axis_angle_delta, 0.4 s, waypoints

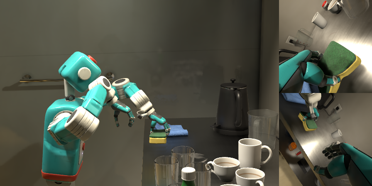R 269 -121 170, -1 0 -100, 98 18 -1, 31, tips 10 10 82, 13 51 83, 3 51 83, -8 52 80, -18 53 72. L 398 38 76, 0 0 -100, -98 18 0, 45, tips 11 -2 82, 13 -57 83, 2 -56 83, -8 -55 81, -18 -54 72. Camera 377 -1461 564, -4 98 -21, 100 3 -3

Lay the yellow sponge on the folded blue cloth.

right position: 0.0 0.0 0.0; rotation: -0.97 -0.26 -0.01 0.1; thumb: 0.0 -0.1 0.0; index: 0.0 0.0 0.0; middle: 0.0 0.1 0.0; ring: 0.0 0.0 0.0; little: 0.0 -0.1 0.1
left position: 0.2 0.9 0.0; rotation: 0.07 0.04 1.00 1.0; gripper: 3.3; thumb: -0.1 -0.4 0.0; index: 0.1 0.1 0.0; middle: 0.0 -0.1 0.0; ring: 0.0 0.2 0.0; little: 0.0 0.1 0.0
